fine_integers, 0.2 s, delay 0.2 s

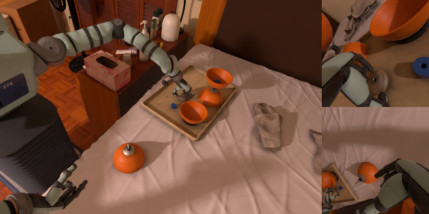R 599 -52 203, 0 100 0, 18 0 -98, 45, tips 13 0 105, 13 78 106, 5 37 63. L 624 555 12, 0 0 -100, -94 -34 0, 32, tips 12 -9 91, 13 -70 92, 5 -37 60. Base. Camera 837 -127 687, -29 61 -74, 85 52 9
59943,-5186,20323,-15704,-1408,-1408,4511,1296,-20,10475,1307,7836,10587,504,3665,6250,62430,55455,1178,25726,-18008,-7,3154,1222,-912,9091,1317,-6953,9164,502,-3698,6019,0,0,0

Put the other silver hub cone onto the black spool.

59957,-5182,20306,-15710,-1416,-1423,4504,1296,46,10469,1312,7858,10584,505,3669,6285,62392,55510,2604,25726,-18006,-5,3146,1199,-898,9087,1322,-6975,9161,503,-3698,6217,-1,5,0
